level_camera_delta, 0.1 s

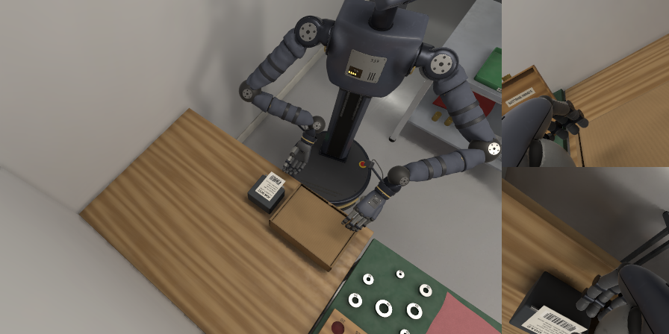R 87 1296 638, -64 4 -77, 7 100 -1, 26, tips 15 27 124, 21 67 125, 4 68 125, -13 68 122, -27 70 109. L 311 1204 389, -36 93 -11, 59 31 74, 74, tips 15 -2 125, 21 -91 125, 4 -91 126, -13 -92 121, -27 -91 108. Base. Camera 1386, -4 89 44, 100 5 0

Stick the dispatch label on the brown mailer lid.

R495507500501497507500t500500500i500500500m500500500r500501500l500500500 L500500500500500500501t500500500i500500500m500500500r500500500l499498499 B500500500
